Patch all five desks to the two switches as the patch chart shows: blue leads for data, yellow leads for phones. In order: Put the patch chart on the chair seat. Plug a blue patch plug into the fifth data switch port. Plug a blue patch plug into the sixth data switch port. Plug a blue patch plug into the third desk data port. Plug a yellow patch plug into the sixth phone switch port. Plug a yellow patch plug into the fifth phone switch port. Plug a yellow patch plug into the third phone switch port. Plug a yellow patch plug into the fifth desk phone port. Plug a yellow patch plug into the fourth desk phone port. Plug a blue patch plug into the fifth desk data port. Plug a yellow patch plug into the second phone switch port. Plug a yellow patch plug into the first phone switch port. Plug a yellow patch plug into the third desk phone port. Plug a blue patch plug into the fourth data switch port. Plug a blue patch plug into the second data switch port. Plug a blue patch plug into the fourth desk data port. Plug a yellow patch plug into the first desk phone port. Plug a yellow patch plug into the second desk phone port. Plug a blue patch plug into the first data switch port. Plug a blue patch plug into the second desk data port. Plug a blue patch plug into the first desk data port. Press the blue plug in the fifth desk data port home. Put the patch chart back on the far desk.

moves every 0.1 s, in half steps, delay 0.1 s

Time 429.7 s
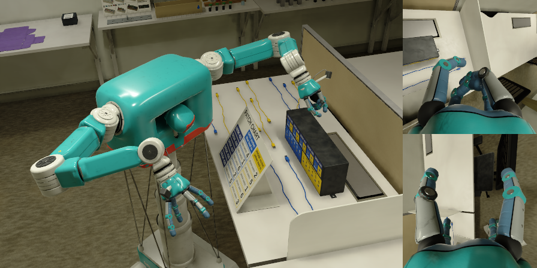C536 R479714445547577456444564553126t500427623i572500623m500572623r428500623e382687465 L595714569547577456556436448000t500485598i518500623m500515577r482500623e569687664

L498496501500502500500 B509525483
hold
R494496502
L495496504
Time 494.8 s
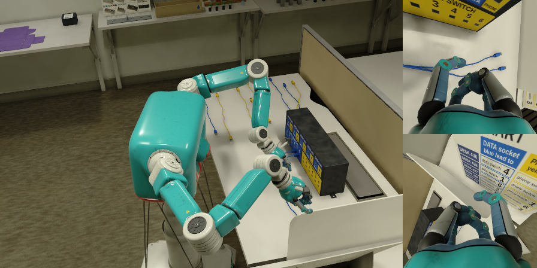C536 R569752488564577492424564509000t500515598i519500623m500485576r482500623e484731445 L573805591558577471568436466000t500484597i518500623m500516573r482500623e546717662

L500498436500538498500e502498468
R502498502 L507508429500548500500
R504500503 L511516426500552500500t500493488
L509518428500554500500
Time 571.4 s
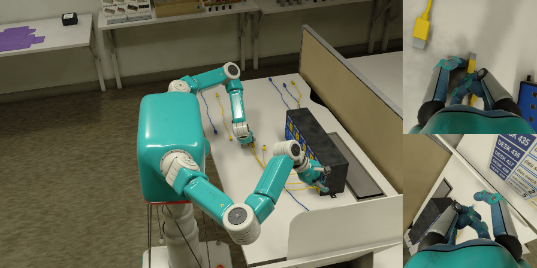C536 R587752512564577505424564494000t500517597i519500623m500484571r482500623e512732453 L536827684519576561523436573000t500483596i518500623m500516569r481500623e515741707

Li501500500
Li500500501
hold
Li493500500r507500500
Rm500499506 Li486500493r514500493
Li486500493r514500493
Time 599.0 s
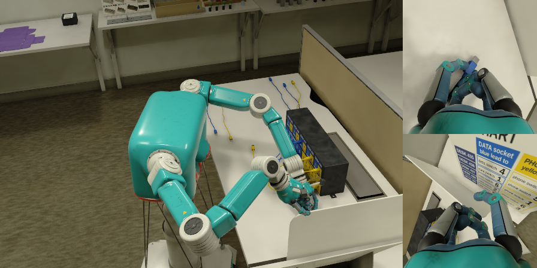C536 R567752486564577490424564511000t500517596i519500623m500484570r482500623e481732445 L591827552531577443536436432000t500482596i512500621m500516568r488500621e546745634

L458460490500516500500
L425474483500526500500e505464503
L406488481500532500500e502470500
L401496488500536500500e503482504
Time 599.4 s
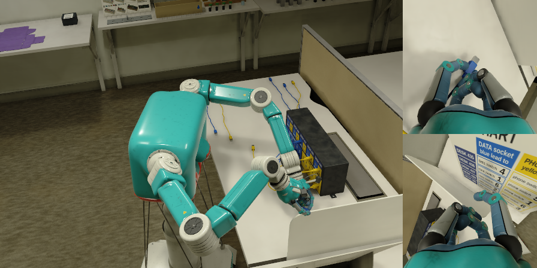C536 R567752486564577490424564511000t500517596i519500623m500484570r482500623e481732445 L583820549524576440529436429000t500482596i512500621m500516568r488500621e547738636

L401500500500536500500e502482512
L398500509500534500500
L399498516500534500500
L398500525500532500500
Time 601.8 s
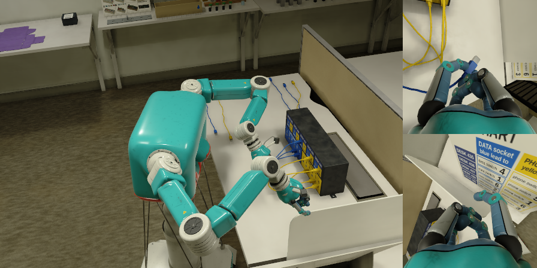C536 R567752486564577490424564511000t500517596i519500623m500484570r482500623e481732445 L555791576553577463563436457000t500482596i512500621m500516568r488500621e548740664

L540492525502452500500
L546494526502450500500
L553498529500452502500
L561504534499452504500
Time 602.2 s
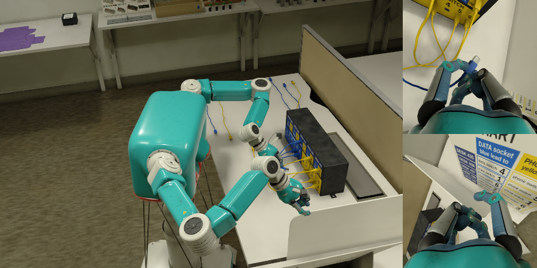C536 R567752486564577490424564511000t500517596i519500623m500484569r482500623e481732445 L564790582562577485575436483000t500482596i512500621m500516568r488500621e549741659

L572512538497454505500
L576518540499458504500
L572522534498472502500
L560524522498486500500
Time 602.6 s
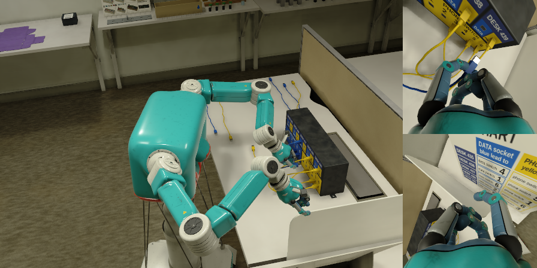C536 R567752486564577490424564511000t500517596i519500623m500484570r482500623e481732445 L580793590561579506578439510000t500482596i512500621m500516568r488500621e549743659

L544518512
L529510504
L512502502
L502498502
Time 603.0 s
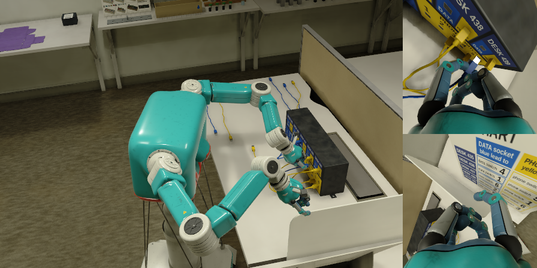C536 R567752486564577490424564511000t500517596i519500623m500484569r482500623e481732445 L590798593560579509578439516000t500482596i512500621m500516568r488500621e548745660

hold
hold
hold
hold
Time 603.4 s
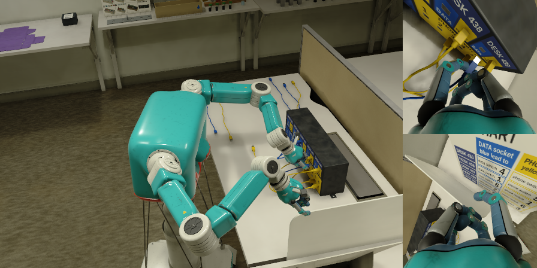C536 R567752486564577490424564511000t500517596i519500623m500484570r482500623e481732445 L591798594560579509578439515000t500482596i512500621m500516568r488500621e548745660

hold
hold
hold
hold
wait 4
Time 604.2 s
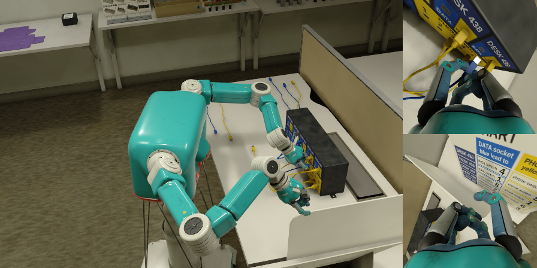C536 R567752486564577490424564511000t500517596i519500623m500484569r482500623e481732445 L591798594560579509578439515000t500482596i512500621m500516568r488500621e548745660

hold
hold
hold
hold
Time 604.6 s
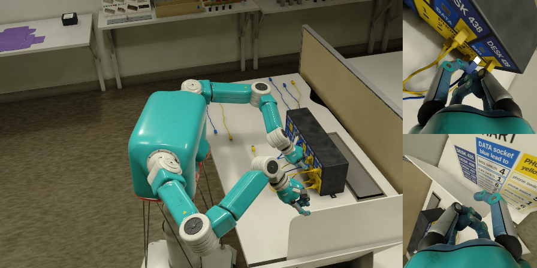C536 R567752486564577490424564511000t500517596i519500623m500484570r482500623e481732445 L591798594560579509578439515000t500482596i512500621m500516568r488500621e548745660

hold
hold
hold
hold
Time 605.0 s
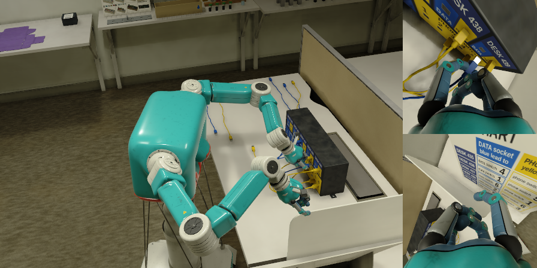C536 R567752486564577490424564511000t500517596i519500623m500484569r482500623e481732445 L591798594560579509578439515000t500482596i512500621m500516568r488500621e548745660

Rm500500507
hold
hold
L510496501506496511500
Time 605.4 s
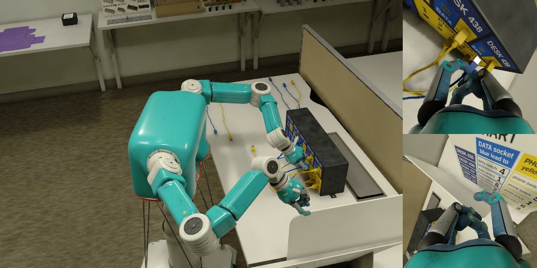C536 R567752486564577490424564511000t500517596i519500623m500484570r482500623e481732445 L591798594560579509578439515000t500482596i512500621m500516568r488500621e548745660

L521494503511494521500
L521492503506496515500
L514494502
L512494502500500502500
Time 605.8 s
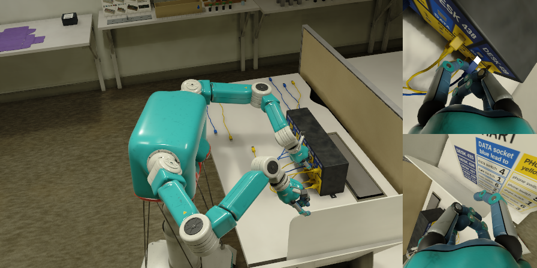C536 R567752486563577490424564511000t500517596i519500623m500484569r482500623e481732445 L594798594552584514583447515000t500482596i512500621m500516568r488500621e549744656

L510496501
L508498501
L506496501500500498500
hold
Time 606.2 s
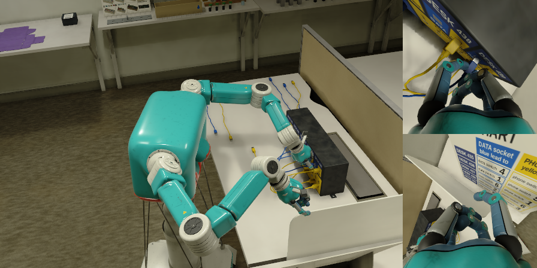C536 R567752486564577490424564511000t500517596i519500623m500484569r482500623e481732445 L596798594551585514584447515000t500482596i512500621m500516568r488500621e549744656

hold
hold
hold
hold
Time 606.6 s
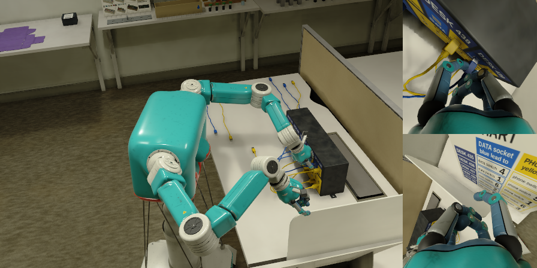C536 R567752486564577490424564511000t500517596i519500623m500484569r482500623e481732445 L596798594551585514583447515000t500482596i512500621m500516568r488500621e549744655

hold
hold
hold
hold
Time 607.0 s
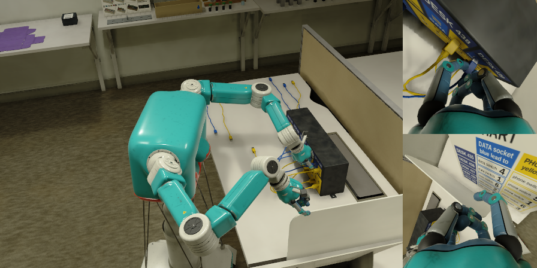C536 R567752486564577490424564511000t500517596i519500623m500484569r482500623e481732445 L597798594551585514583447515000t500482596i512500621m500516568r488500621e549744655

hold
hold
hold
hold
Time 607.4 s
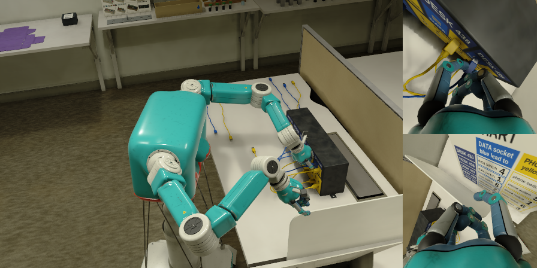C536 R567752486564577490424564511000t500517596i519500623m500484569r482500623e481732445 L597798594551585514583447515000t500482596i512500621m500516568r488500621e549744655

hold
hold
hold
hold
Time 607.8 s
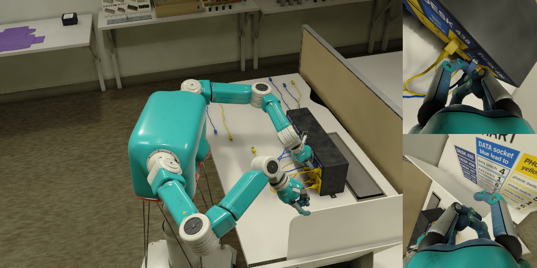C536 R567752486564577490424564511000t500517596i519500623m500484569r482500623e481732445 L597798594551585514583447515000t500482596i512500621m500516568r488500621e549744655

hold
L502496502
L507496503
L509496505
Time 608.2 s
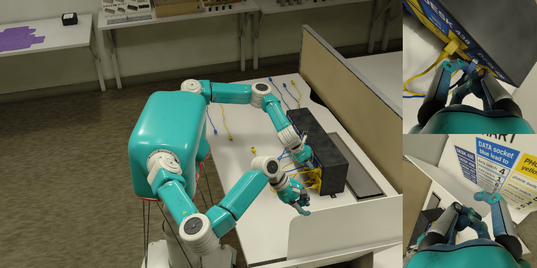C536 R567752486564577490424564511000t500517596i519500623m500484569r482500623e481732445 L597798594551585514583447515000t500482596i512500621m500516568r488500621e549744655

L513496504
L513498504
L515498504
L517498506
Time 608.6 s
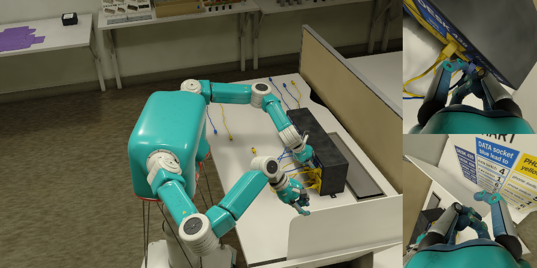C536 R567752486564577490424564511000t500517596i519500623m500484569r482500623e481732445 L598798595551585514584447515000t500482596i512500621m500516568r489500620e549744655

L517498506
L510498503
hold
L500498502
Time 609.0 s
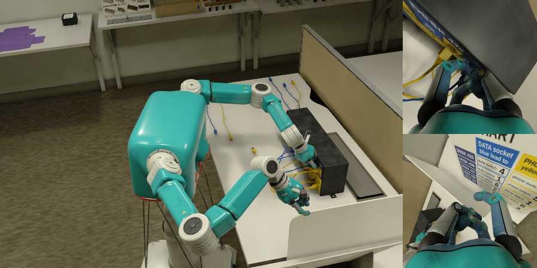C536 R567752486564577490424564511000t500517596i519500623m500484569r482500623e481732445 L600798595551585514584447515000t500482596i512500621m500516568r490500620e549744655

L494496501
L494496501
hold
hold
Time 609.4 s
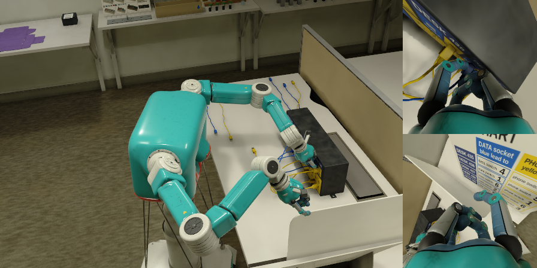C536 R567752486563577490424564511000t500517596i519500623m500484569r482500623e481732445 L600798595552584514583447515000t500482596i512500621m500516568r489500620e549744655

Li507500499r493500499
hold
Li507500499r493500499
Li506500500r493500499
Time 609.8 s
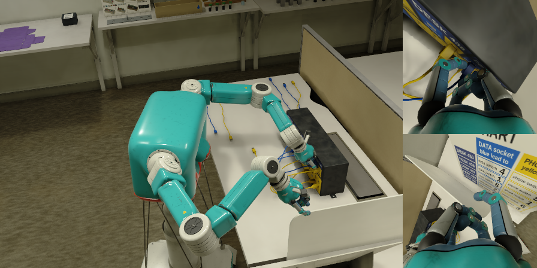C536 R567752486564577490424564511000t500517596i519500623m500484569r482500623e481732445 L599798595552585514583447515000t500482596i517500620m500516568r485500619e549744655

L498498500i502500501r492500500
Li500500501r490500501
Lr489500503
Lr492500503
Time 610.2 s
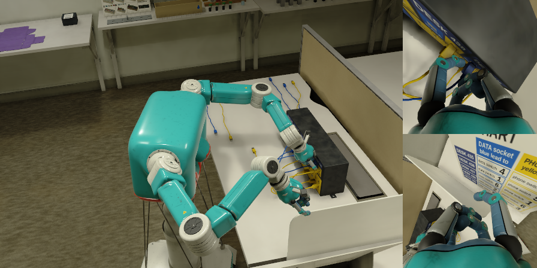C536 R567752486564577490424564511000t500517596i519500623m500484569r482500623e481732445 L599798595552584514583447515000t500482596i520500621m500516568r479500618e549744655

Li499500500r497500503
Lr502500502
Lr506500501
Lr507500501
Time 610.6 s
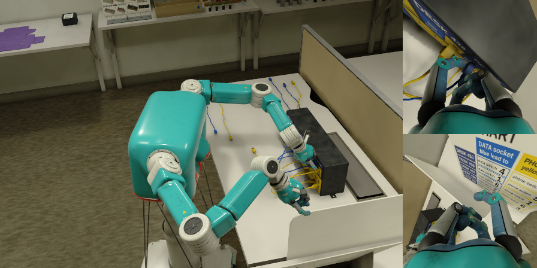C536 R567752486564577490424564511000t500517596i519500623m500484569r482500623e481732445 L599798595552584514583447515000t500482596i519500621m500516568r479500620e549744656

L496496501r506500500
L475482495r503500500
L449468493500502500500i500500501r499500501
L425462501501512496500r497500501
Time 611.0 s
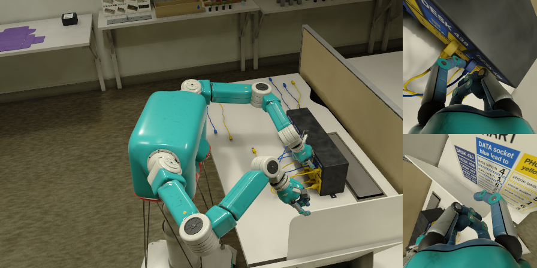C536 R567752486563577490424564511000t500517596i519500623m500484569r482500623e481732445 L596796594552585514583447515000t500482596i519500621m500516568r485500621e549743656

L413464514501524492500i499500502r497500502
L428476535500536488500
L451490550498546486500
L462498556498552486500
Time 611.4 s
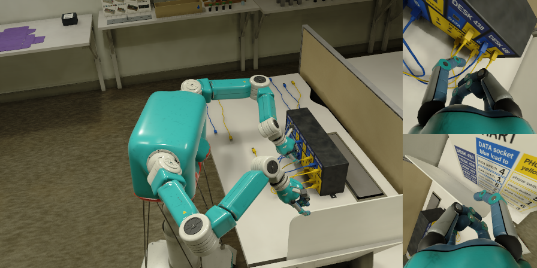C536 R567752486564577490424564511000t500517596i519500623m500484569r482500623e481732445 L580790599559580502580441497000t500482596i519500623m500516568r481500623e548740667

L466496555496554484500
L465498553494552485500
L465498553492552485500
L466496555492552487500
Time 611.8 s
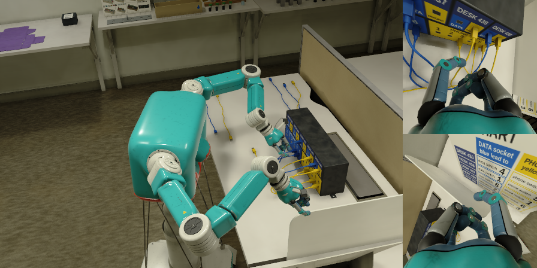C536 R567752486564577490424564511000t500517596i519500623m500484569r482500623e481732445 L573790610564573475566431470000t500482596i518500623m500516568r481500623e540738691

L466494557490552487500
L466494555488552488500
Rm500500507 L465496553488552490500
L469498551489546494500
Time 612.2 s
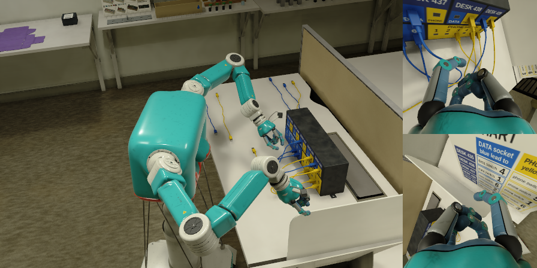C536 R567752486564577490424564511000t500517596i519500623m500484569r482500623e481732445 L566790621555564446544423453000t500482596i518500623m500516568r481500623e522733714

L475500548490540497500
L478498544492536497500
L483496535493526497500
L486496528496516499500
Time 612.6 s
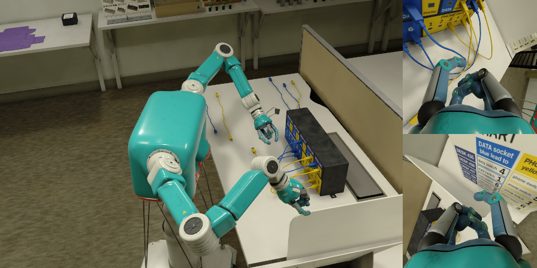C536 R567752486564577490424564511000t500517596i519500623m500484569r482500623e481732445 L560790631539558429527419448000t500482596i518500623m500516568r481500623e508722722

L488500526498512500500
L486500526500512500500
L486502528500512500500
L484502529500512500500e493478495
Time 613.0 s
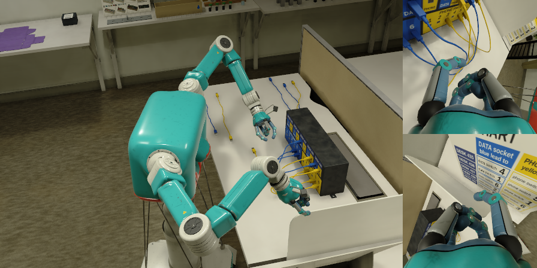C536 R567752486564577490424564511000t500518596i519500623m500484569r482500623e481732445 L557790637532557424522418447000t500482596i518500623m500516568r481500623e508711720

L486500528500512500500e486492504
L486500528500512500500e481502511
L480504545502516502500e468506519
L471508567507518503500e449514527
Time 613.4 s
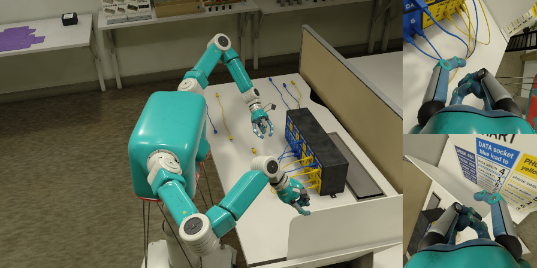C536 R567752486564577490424564511000t500517596i519500623m500484569r482500623e481732445 L554791643525557421516418446000t500482596i518500623m500516568r481500623e505709720

L467508578508520503500e443518528
L462512590508522501500e438522529
L457516607512526502500e435524527
L452516618514526502500
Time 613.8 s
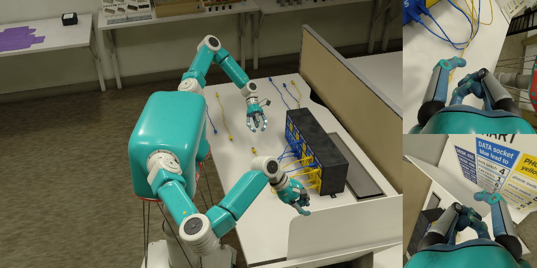C536 R567752486564577490424564511000t500518596i519500623m500484569r482500623e481732445 L546794662512562422509421439000t500482596i518500623m500516568r481500623e493713726

L448516619514526502500
L445520611514524500500
L442530603514520498500e472500502
L434544592514514498500e480492499
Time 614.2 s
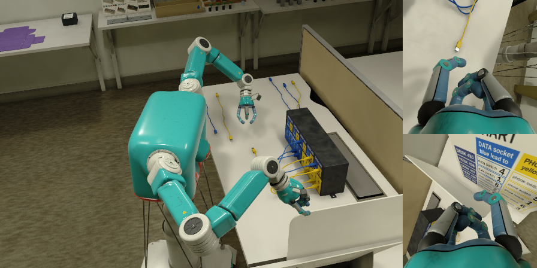C536 R567752486564577490424564511000t500517596i519500623m500484569r482500623e481732445 L535799687498570428498428430000t500482596i518500623m500516568r481500623e481716730

L425556582512508500500
L425562565512504500500
L440560545510502499500
L462552520
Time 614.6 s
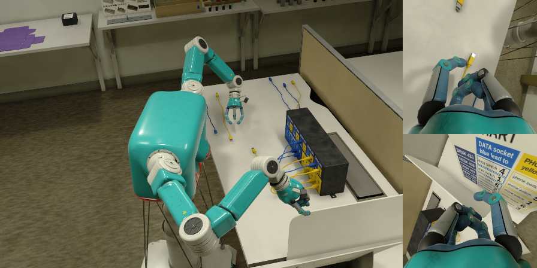C536 R567752486564577490424564511000t500517596i519500623m500484569r482500623e481732445 L520812703495576435494435425000t500482596i518500623m500516568r481500623e477715730

L484542500
L495526493
hold
L500498498
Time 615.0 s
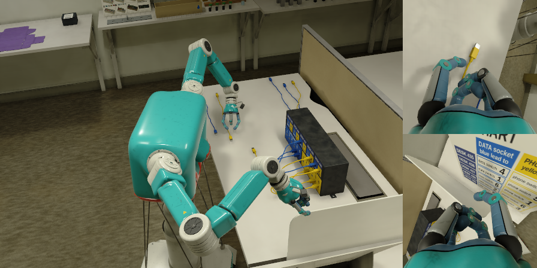C536 R567752486564577490424564511000t500518596i519500623m500484569r482500623e481732445 L516820703495576436493436424000t500482596i518500623m500516568r481500623e482717730

hold
hold
hold
L489506481
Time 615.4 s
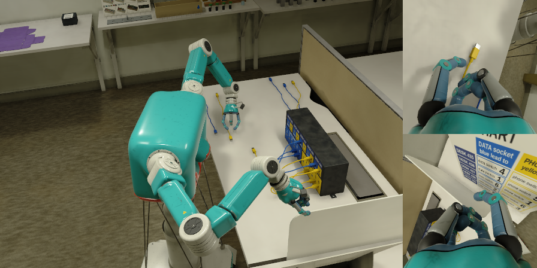C536 R567752486564577490424564511000t500517596i519500623m500484569r482500623e481732445 L517820703495577436493436424000t500482596i518500623m500516568r481500623e482717730

L481516464500498500500
L488520461
L499522466
L503518475
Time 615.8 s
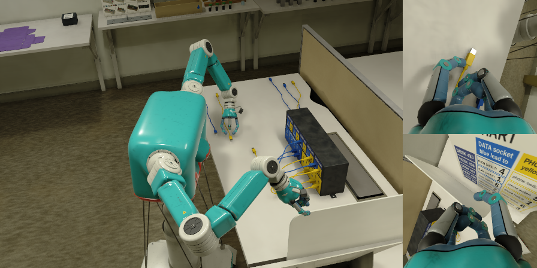C536 R567752486564577490424564511000t500518596i519500623m500484569r482500623e481732445 L514824696495577436494436424000t500482596i518500623m500516567r481500623e483718730

L500510486
L499504494
hold
hold
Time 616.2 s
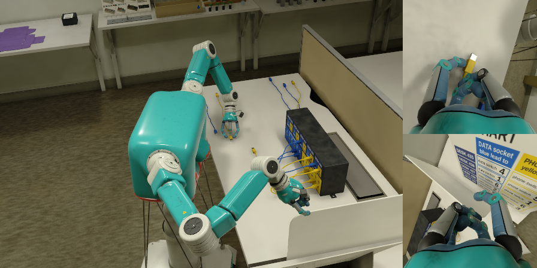C536 R567752486564577490424564511000t500517596i519500623m500484569r482500623e481732445 L515827694495577436494436424000t500482596i518500623m500516568r481500623e487720730

hold
L498498502
hold
hold
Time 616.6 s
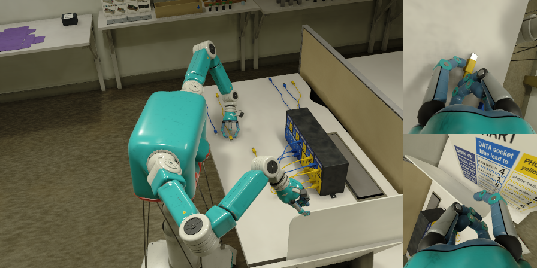C536 R567752486564577490424564511000t500517596i519500623m500484569r482500623e481732445 L515827694495577436494436424000t500482596i518500623m500516568r481500623e487720730

hold
Li490500498r508500500
Li486500493r513500494
Li486500493r514500493
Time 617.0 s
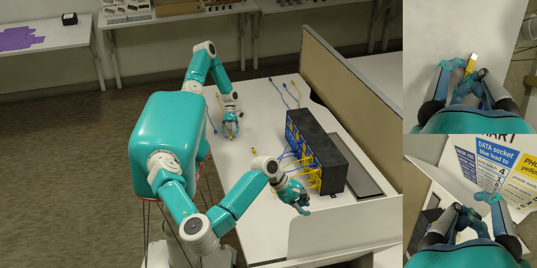C536 R567752486564577490424564511000t500518596i519500623m500484569r482500623e481732445 L515827694495577436494436424000t500482596i514500623m500516568r484500623e487720730

Li486500492r514500492
Li486500492r514500492
hold
Li487500492
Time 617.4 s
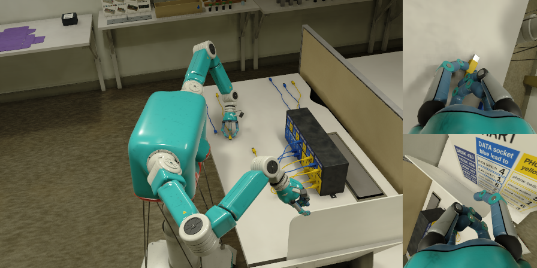C536 R567752486564577490424564511000t500517596i519500623m500484569r482500623e481732445 L515827694495577436494436424000t500482596i511500621m500516568r487500621e487720730

hold
hold
L503474495
L512452486500496500500
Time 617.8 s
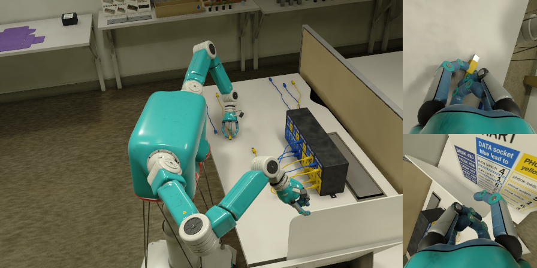C536 R567752486564577490424564511000t500518596i519500623m500484569r482500623e481732445 L515827694495577436494436424000t500482596i511500621m500516567r487500621e487720730

L533446461498488500500
L557454433494482501500
L569460415494478501500
L568462409494474499500
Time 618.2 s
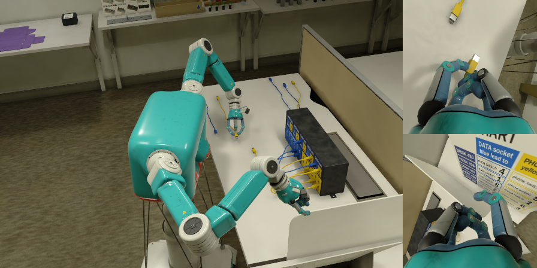C536 R567752486564577490424564511000t500517596i519500623m500484569r482500623e481732445 L524817683501575434502434425000t500482596i511500621m500516568r487500621e482717730

L562464408494472499500
L557466407496472499500
L552468410498472498500
L546470411498472500500
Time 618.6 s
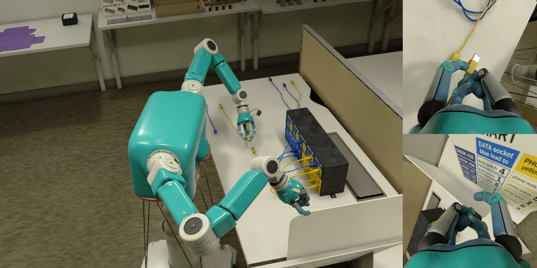C536 R567752486564577490424564511000t500517596i519500623m500484569r482500623e481732445 L538810663515573433516432429000t500482596i511500621m500516568r487500621e489718729

L530476431498476500500
L516482457498484498500
L508490475498490500500
L507492479500492500500
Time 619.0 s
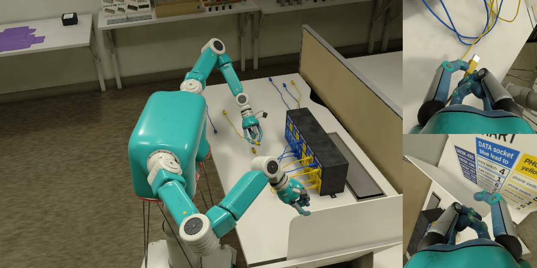C536 R567752486564577490424564511000t500518596i519500623m500484569r482500623e481732445 L544806650525572435526431433000t500482596i511500621m500516568r487500621e497717726

L509492477500492500500
L509490477500492500500
L507490479500492500500
L507490481500494500500e524488482
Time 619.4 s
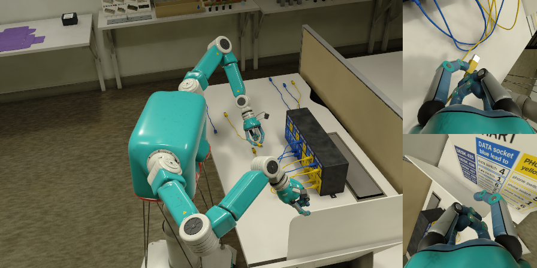C536 R567752486564577490424564511000t500517596i519500623m500484569r482500623e481732445 L546804645529572437530431435000t500482596i511500621m500516568r487500621e505712721

L507492479500494500500e519498489
L508490475500490500500e526494482
L523484446500478500500e558488453
L535480418500464500500e585488429
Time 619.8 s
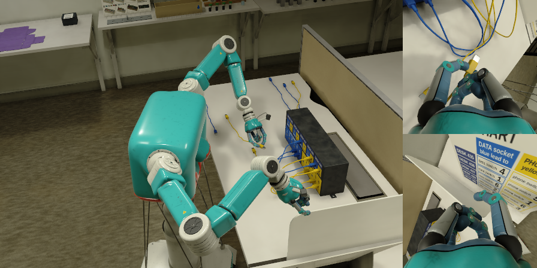C536 R567752486564577490424564511000t500518596i519500623m500484569r482500623e481732445 L549803640533572439535431437000t500482596i511500621m500516567r487500621e511710717

L540480415502454502500e587496419
L540482430502450502500e576508422
Rm500500507 L541488448502448502500e564514428
L543492460503450504500e554510426
